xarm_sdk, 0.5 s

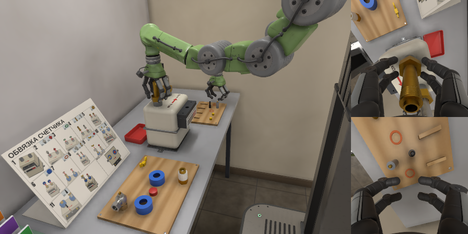R 455 -481 745, 0 0 -100, 94 -34 0, 33, tips 18 -25 130, 18 24 131, -18 24 130, -18 -24 131. L 611 -11 947, 1 -1 -100, 93 -38 1, 50, tips 19 33 147, 18 -33 147, -18 -32 147, -18 32 146. Base. Camera 147 891 1370, 35 -81 -46, -93 -36 -7
right.set_servo_cartesian([455.0, -480.9, 745.3, 180.0, 0.2, 70.1])
right.set_gripper_position(223)
right.move_thumb(18.4, -24.6, 130.4)
right.move_index(18.4, 24.4, 130.7)
right.move_middle(-18.4, 24.3, 130.2)
right.move_ring(-18.4, -24.2, 130.6)
left.set_servo_cartesian([610.9, -11.5, 947.5, 179.3, 0.3, 68.0])
left.set_gripper_position(335)
left.move_thumb(18.7, 33.1, 146.8)
left.move_index(18.4, -32.7, 146.9)
left.move_middle(-18.4, -32.3, 146.7)
left.move_ring(-18.4, 32.4, 146.5)
base.move(0.0, 0.0, 0.0)

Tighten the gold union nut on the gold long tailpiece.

right.set_servo_cartesian([455.2, -480.9, 745.2, 180.0, 0.2, 70.1])
right.set_gripper_position(225)
right.move_thumb(18.4, -24.7, 130.4)
right.move_index(18.4, 24.1, 130.3)
right.move_middle(-18.4, 24.5, 130.3)
right.move_ring(-18.4, -24.3, 130.3)
left.set_servo_cartesian([610.8, -11.4, 947.7, 179.3, 0.2, 129.5])
left.set_gripper_position(332)
left.move_thumb(18.7, 33.1, 146.9)
left.move_index(18.4, -32.5, 147.0)
left.move_middle(-18.4, -32.1, 146.8)
left.move_ring(-18.4, 32.2, 146.6)
base.move(-0.1, -0.1, 0.0)
